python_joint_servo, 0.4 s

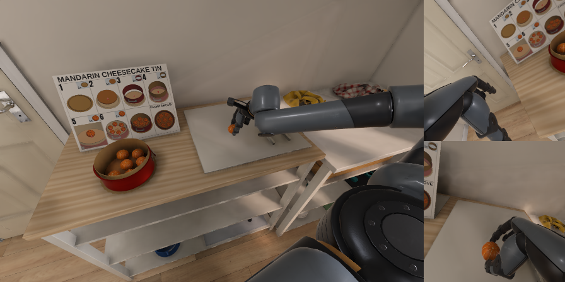R joints 90 108 -110 130 48 -46 105, 544 -366 100, 16 25 -96, 80 -60 -2, 21, tips 15 20 123, 26 70 125, 6 44 64, -13 42 56. L joints 15 91 -10 119 71 -62 38, 563 381 154, 0 0 -100, -100 0 0, 66, tips 17 11 123, 28 -100 125, 6 -44 75, -13 -40 67. Torso joints 636. Base. Head -28 43. Camera 123 -39 517, 65 -34 -68, -47 -88 0
right.servo_j([1.563, 1.886, -1.918, 2.277, 0.830, -0.797, 1.832])
right.gripper.move(0.021)
right.move_thumb(0.015, 0.020, 0.123)
right.move_index(0.026, 0.070, 0.125)
right.move_middle(0.006, 0.044, 0.064)
right.move_ring(-0.013, 0.042, 0.056)
left.servo_j([0.253, 1.582, -0.179, 2.074, 1.234, -1.083, 0.664])
left.gripper.move(0.066)
left.move_thumb(0.017, 0.011, 0.123)
left.move_index(0.028, -0.100, 0.125)
left.move_middle(0.006, -0.044, 0.075)
left.move_ring(-0.013, -0.040, 0.067)
torso.move(0.636)
base.move(0.000, 0.000, 0.000)
head.move(-0.489, 0.749)

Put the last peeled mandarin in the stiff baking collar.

right.servo_j([1.684, 1.638, -1.934, 2.286, 0.839, -0.952, 2.020])
right.gripper.move(0.005)
right.move_thumb(0.019, 0.035, 0.121)
right.move_index(0.025, 0.056, 0.121)
right.move_middle(0.006, 0.045, 0.064)
left.servo_j([0.254, 1.582, -0.178, 2.073, 1.237, -1.083, 0.663])
left.gripper.move(0.067)
left.move_thumb(0.018, 0.010, 0.123)
left.move_index(0.029, -0.103, 0.124)
left.move_middle(0.006, -0.043, 0.075)
head.move(-0.488, 0.750)
